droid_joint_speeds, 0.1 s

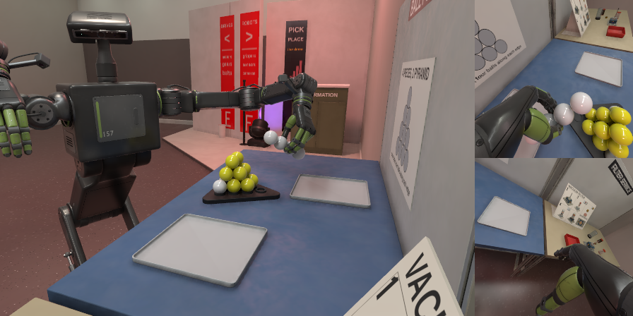R joints 0 96 39 134 -86 88 -132, 336 -315 230, 0 0 -100, 100 0 0, 96, tips 15 -12 123, 21 106 124, 4 106 125, -13 107 122, -28 104 102. L joints 89 64 -76 75 113 -79 5, 512 344 150, -32 -41 -85, -93 30 20, 22, tips 15 -28 124, 23 -64 125, 7 -65 125, -10 -43 56, -22 -42 51. Torso joints 354. Base. Camera 1108 -406 377, -71 65 -27, 67 74 0

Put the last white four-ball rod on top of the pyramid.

[0.00, 0.00, 0.00, 0.00, 0.00, 0.00, 0.00, 0.00, 0.000, 0.000, 0.000, 0.000, 0.000, 0.000, 0.000, 0.000, 0.000, 0.000, 0.000, 0.000, 0.000, 0.000, 0.000, -0.14, -0.21, 0.14, -0.22, 0.41, -0.25, -0.45, 0.92, 0.000, 0.000, 0.000, 0.000, 0.000, 0.000, 0.000, 0.000, 0.000, 0.000, 0.000, 0.000, 0.000, 0.000, 0.000, 0.000, 0.000, 0.000, 0.00]
